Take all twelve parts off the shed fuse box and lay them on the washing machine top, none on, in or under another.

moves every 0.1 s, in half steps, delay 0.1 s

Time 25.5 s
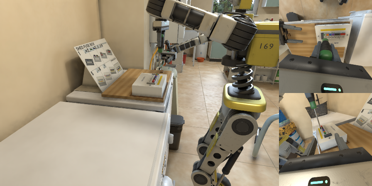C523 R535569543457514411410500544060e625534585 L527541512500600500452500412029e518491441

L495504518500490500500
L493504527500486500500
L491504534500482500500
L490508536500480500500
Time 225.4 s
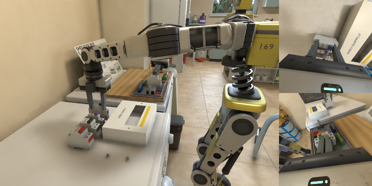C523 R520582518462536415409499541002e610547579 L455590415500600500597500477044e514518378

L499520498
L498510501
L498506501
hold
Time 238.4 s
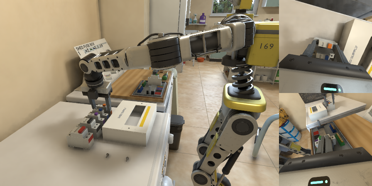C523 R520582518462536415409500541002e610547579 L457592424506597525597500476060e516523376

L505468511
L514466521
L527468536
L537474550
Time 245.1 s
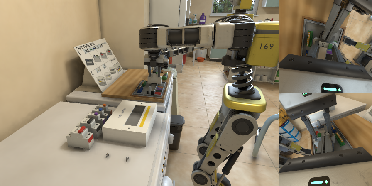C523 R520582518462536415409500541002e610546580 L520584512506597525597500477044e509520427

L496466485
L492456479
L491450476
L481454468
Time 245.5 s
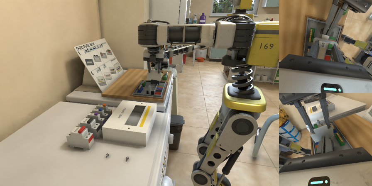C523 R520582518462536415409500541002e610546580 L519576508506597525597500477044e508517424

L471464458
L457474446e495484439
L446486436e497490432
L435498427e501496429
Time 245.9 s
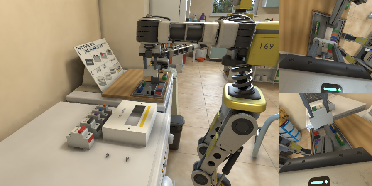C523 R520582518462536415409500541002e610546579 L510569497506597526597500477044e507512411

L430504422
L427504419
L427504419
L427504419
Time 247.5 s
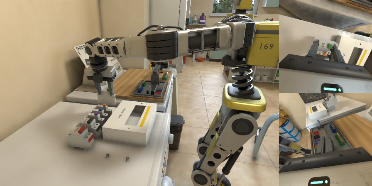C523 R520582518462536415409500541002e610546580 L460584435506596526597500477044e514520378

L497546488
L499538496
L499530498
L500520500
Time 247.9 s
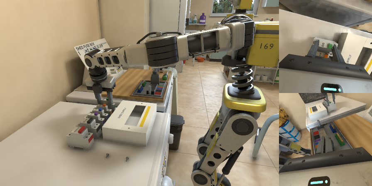C523 R520582518462536415409500541002e610546580 L460592433506597525597500477044e514524379

L500512500
hold
L500502500
hold
L500502500
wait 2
L500502500500500500516
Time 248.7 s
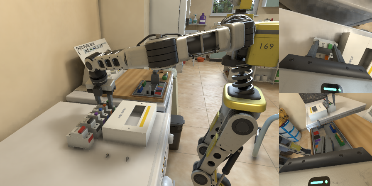C523 R520582518462536415409500541002e610546580 L460594433506597525597500477044e514525379

hold
hold
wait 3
L499498502
L499492502
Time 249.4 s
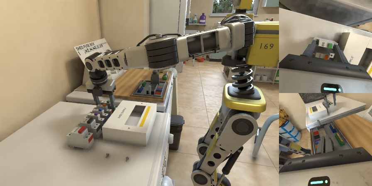C523 R520582518462536415409500541002e610546580 L460594433506597525597500477060e514525379

L499480502
L501472502500500500495
L504466507
L509464516498500501495
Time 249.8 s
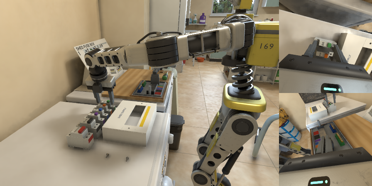C523 R520582518462536415409500541002e610546580 L460588434506597525597500477055e514523378

L519468532496500501500
L529474544494500502495
L540484559492500500500
L547490570490500501495e487486529
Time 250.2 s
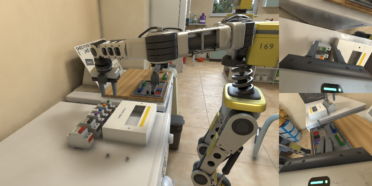C523 R520582518462536415409500541002e610546580 L465583441505597522597500477045e514520379

L553496576488502501500e482484540
L554498578488502503495
L554498580490500503500
L552496581490500503495
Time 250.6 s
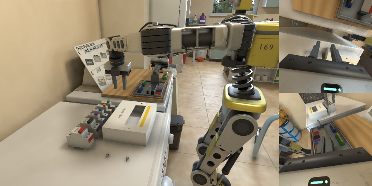C523 R520582518462536415409500541002e610547580 L476582457503599514597500477035e511518387

L552496579490500501500
L554496580490500501500
L554498578490500503500
L550500579490500503500
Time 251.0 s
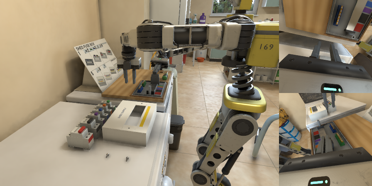C523 R520582518462536415409500541002e610547580 L489581477501600506597500477030e507516404

L544506573492500502500
L538516566494500502497
L527526552496500501500
R500512500 L519532538
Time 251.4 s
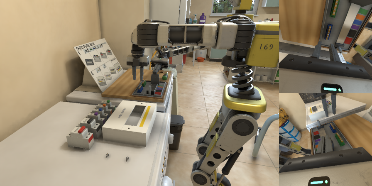C523 R520582518462536415409500541002e610547580 L497584491500600501597500477027e507517420

L511536524498500501500
R502514501 L506536515
R502514501 L502532508
R502516501 L499524504
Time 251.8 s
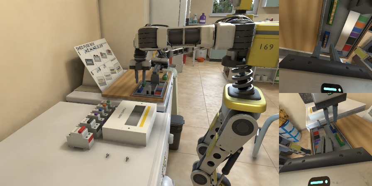C523 R520582518462536415409499541002e610547580 L499591494500600500597500477027e508521425

L498516501
L500510500
L500506500
hold
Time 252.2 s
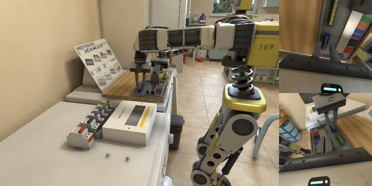C523 R520582518462536415409499541002e610547580 L499593494500600500597500477027e508522425

hold
L498500501
hold
L498502501
L498504501500500500497
L498508501
L498512501
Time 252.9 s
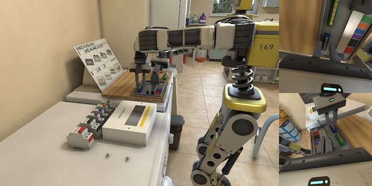C523 R520582518462536415409499541002e610547580 L499594494500600500597500477024e508523425

L500516500
L500516500
L498516501499502498500
L498514501
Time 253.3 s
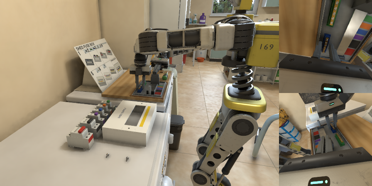C523 R520582518462536415409499541002e610547580 L499597494500600500597500477024e509524425

hold
L498504501
hold
L498502501500500500476
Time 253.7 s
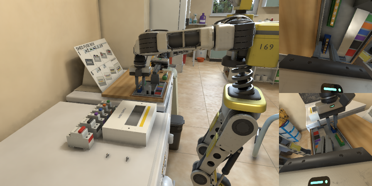C523 R520582518462536415409499541002e610547580 L499598494501600500597499476024e509525425

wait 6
L498498501
L498494501
L498492501
L498490501
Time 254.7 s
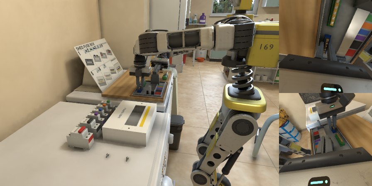C523 R520582518462536415409499541002e610547580 L499598494500600500597499476013e509525425

L500494500
L501498502
hold
hold
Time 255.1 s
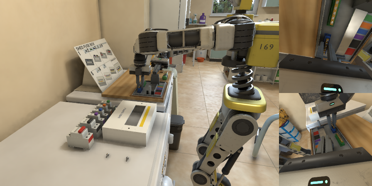C523 R520582518462536415409499541002e610547580 L499597494500600500597500476013e509524425

hold
L498496499
L497490497
L496478493
L497468490e496476487
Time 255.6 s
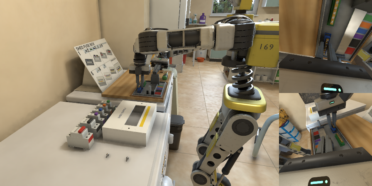C523 R520582518462536415409499541002e610547580 L498594493500600500597500476013e508523424

L496458485e495470483
L495454476
L492456463
L488462449
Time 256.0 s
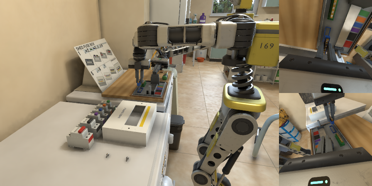C523 R520582518462536415409499541002e610546579 L498586489500600500597500476013e507518420

L485474434
L481486420
L478494407
L477498398
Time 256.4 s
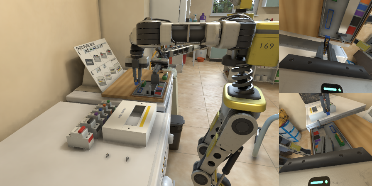C523 R520582518462536415409499541002e610546579 L494581474500600500597500476013e507515407

L477500396
L477502396
L477502398
L477500398e536494415
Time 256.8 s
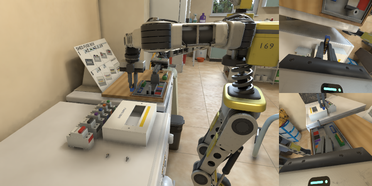C523 R520582518462536415409499541002e610546579 L489581449500600500597500476013e512515382

L477500396e538496423
L479502396e543500425
L479502396e547498431
L477500396
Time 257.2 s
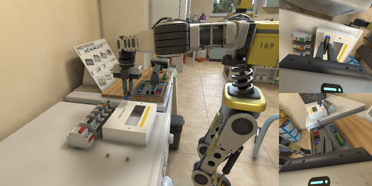C523 R520582518462536415409499541002e610546579 L485581427500600500597500476013e521514366

L475500397
L477502396
L479502396
L479500396
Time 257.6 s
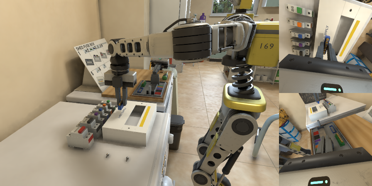C523 R520582518462536415409499541002e610547579 L480581404501600500597500476013e531515355

L477500396
L476502394
L476502394
L477500396
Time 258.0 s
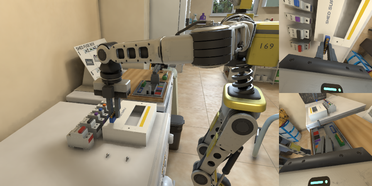C523 R520582518462536415409499541002e610547579 L476581382501600500597499476013e539516349

L478504400
L479510404
L478518409
L480528414
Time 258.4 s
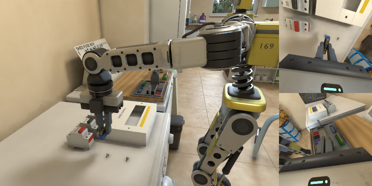C523 R520582518462536415409499541002e610547579 L471583361501600500597499476013e541516348

L481540424
L482548438
L486550452
L490550465e475508515
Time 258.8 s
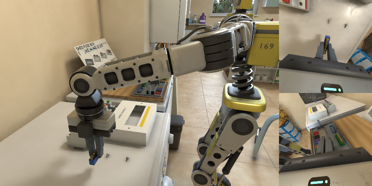C523 R520582518462536415409499541002e610547579 L468592347501600500597499476013e537518351

L492546479
L493536490
L499530496
L500524500
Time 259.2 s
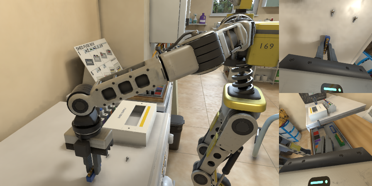C523 R520582518462536415409499541002e610547579 L467601344501600500597499476013e534520353

L499516502
L498510501
L500506500
hold
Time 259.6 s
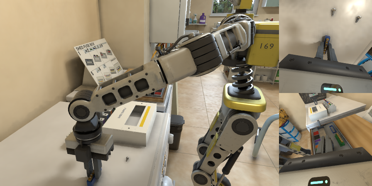C523 R520582518462536415409499541002e610547579 L467603344500600500597499476013e533521354

hold
hold
L498500501500500500515
hold
hold
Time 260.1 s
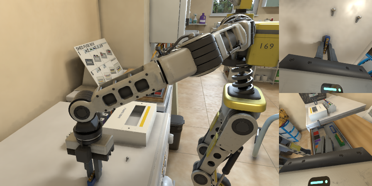C523 R520582518462536415409499541002e610547579 L467603344500600500597500476028e533521354

hold
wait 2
L501496502
L501490502
L498480501
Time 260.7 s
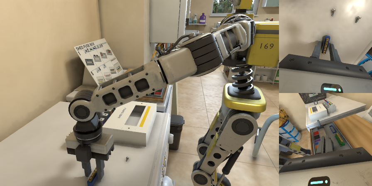C523 R520582518462536415409499541002e610547579 L467602344500600500597500476028e533521353

L499472502
L501462512
L504454520
L508448535
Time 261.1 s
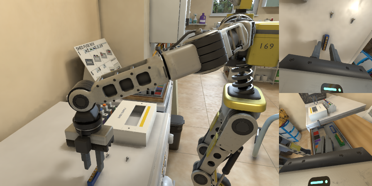C523 R520582518462536415409499541002e610547579 L468594346500600500597500476028e536518351

L512450549
L514456565502500499500
L518462578
L519472590504500499500
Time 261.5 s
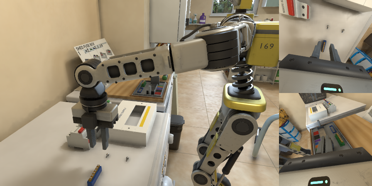C523 R520582518462536415409499541002e610547579 L470586357500600500597500476028e540517348

L520484598505500496500
L519492603505500496500
L522498606508500498500
L522498608508500498500
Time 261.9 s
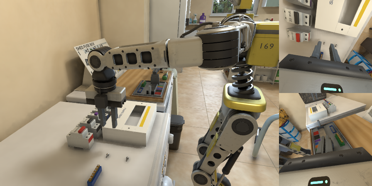C523 R520582518462536415409499541002e610547579 L475582378501600503597500476028e540516348

Re500500500 L524498607508500498500e478492517
L523498610508500498500
L519498611508500498500
L521502609508500498500
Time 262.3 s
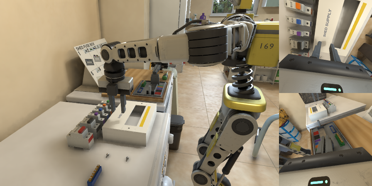C523 R520582518462536415409499541002e610546579 L480581401502600509597500476028e535515352

L521500609508500498500
L522498608506500498500
L521498610506500498500
L523498610508500498500e460494551
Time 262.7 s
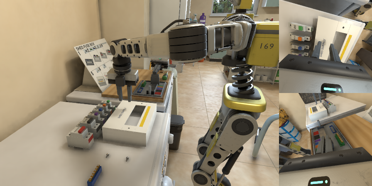C523 R520582518462536415409499541002e610546579 L484581424503599513597500476028e527515359

L522500608508500498500
L522498608508500498500
L524500607508500498500
L522500606508500498500
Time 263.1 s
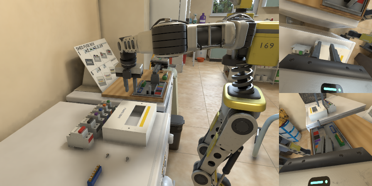C523 R520582518462536415409499541002e610546579 L490581450505598519597499476028e516515375

L522500606506500498500e466500572
L520498607506500500500e469500575
L520498607508500500500e474500578
L521500609508500498500
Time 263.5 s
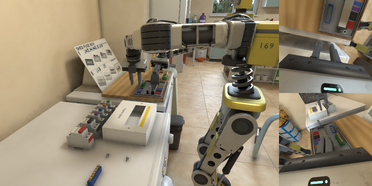C523 R520582518462536415409499541002e610546579 L495581473506597523597500476028e509515391

L522500608508500498500
L522500606508500498500
L521502602506500500500
L519506596506500500500
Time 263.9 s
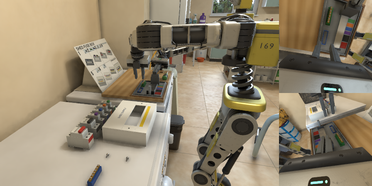C523 R520582518462536415409499541002e610546579 L499581495507596528597500476028e507517410

L517514589
L515522573
L513528559502500499500
L510532543
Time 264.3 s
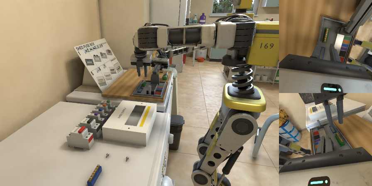C523 R520582518462536415409499541002e610546579 L503585511508595530597500476028e508521424

L507534531
L504530520
L503524510
L500516506
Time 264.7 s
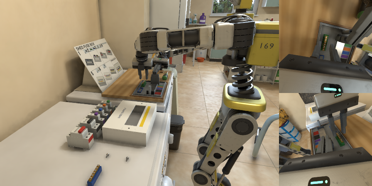C523 R520582518462536415409499541002e610546579 L504591516508595530597500476028e510524429

L499510504
hold
hold
L500502500
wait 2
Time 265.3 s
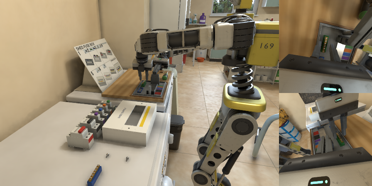C523 R520582518462536415409499541002e610546579 L504592516507595530597500476028e510525430

L498502501
L498504501500500500497
L499510498
L499514498500500500497
L498516499
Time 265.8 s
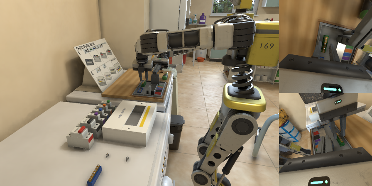C523 R520582518462536415409499541002e610546579 L504593516507595530597500476024e510525430

L498518501500498500500
L500518500
L500514500
L500510500
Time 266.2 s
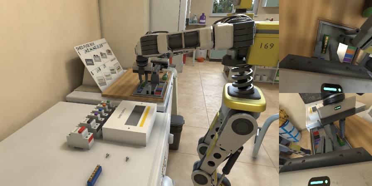C523 R520582518462536415409499541002e610546579 L504597516507595530597500477024e510528430

L500508500
hold
hold
L498500501500500500476
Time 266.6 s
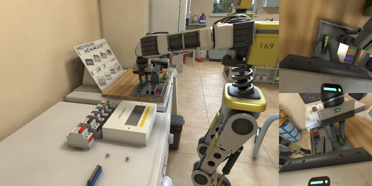C523 R520582518462536415409499541002e610546579 L504598516507595530597500477024e510528430

hold
L501500502
hold
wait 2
L498498501
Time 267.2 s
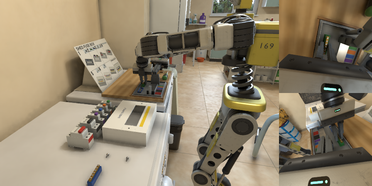C523 R520582518462536415409499541002e610546579 L504598516507595530597500477013e510528430

hold
L498496501
L500494500
L500494500
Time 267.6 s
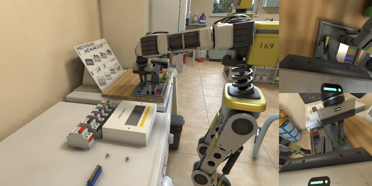C523 R520582518462536415409499541002e610546579 L504597516507595530597500477013e510527430

L498496501
hold
hold
hold
R502514501 L500496500
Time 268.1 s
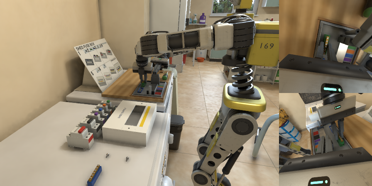C523 R520582518462536415409499541002e610546579 L504596516507595530597500477013e510527430

L499490498
R502510501 L498478492
R502506501 L497468488e492472488
R502500501 L496458485e491468484
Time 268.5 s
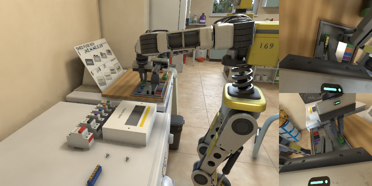C523 R520582518462536415409500541002e610546579 L504593515507595530597500477013e510526429

R501496502 L495452476
R501492504 L493454462
R504492505 L493462448
R505494511 L493476431
